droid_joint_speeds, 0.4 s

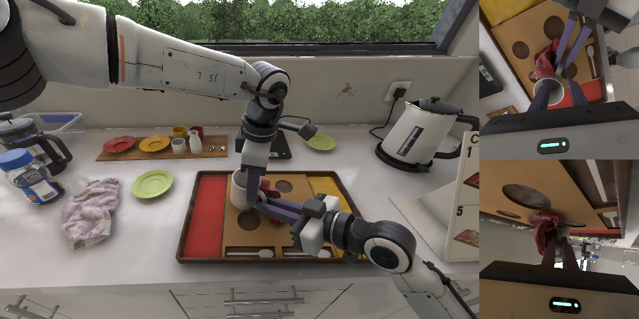R joints -2 29 -13 133 46 -54 167, 459 -84 67, 65 65 -39, -70 71 0, 14. L joints 119 -6 -119 73 -54 72 141, 475 -56 109, 5 3 -100, -96 26 -4, 42. Torso joints 334. Base. Head -3 39. Camera 156 -5 464, 78 -4 -63, -5 -100 0

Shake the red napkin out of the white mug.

[0.00, 0.00, 0.00, 0.00, 0.00, 0.00, 0.00, 1.00, -0.02, 0.04, 0.03, 0.04, -0.04, 0.02, -0.24, 0.67, 0.000, 0.000, 0.000, 0.000, 0.00, 0.00]
